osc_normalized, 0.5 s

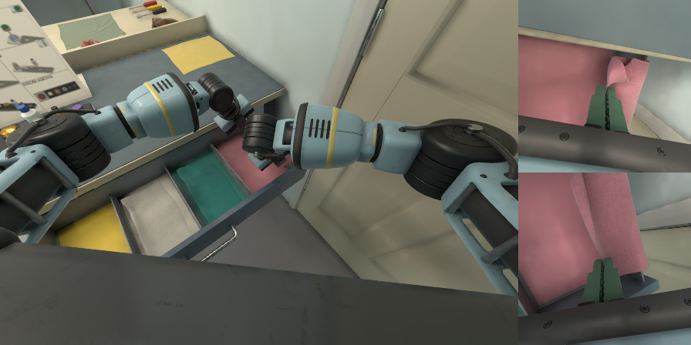R 563 -12 766, 41 -21 -89, 56 -71 42, 2. L 683 101 765, 35 -27 -90, 58 -69 43, 2. Base. Head 6 57. Camera 201 7 1243, 54 5 -84, 10 -100 0

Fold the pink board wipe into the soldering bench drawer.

[-0.076, 0.081, -0.215, 0.071, 0.061, 0.018, 1.00, -0.075, 0.076, -0.212, 0.078, 0.073, 0.022, 1.00, 0.000, 0.000, 0.000, 0.000, 0.000]
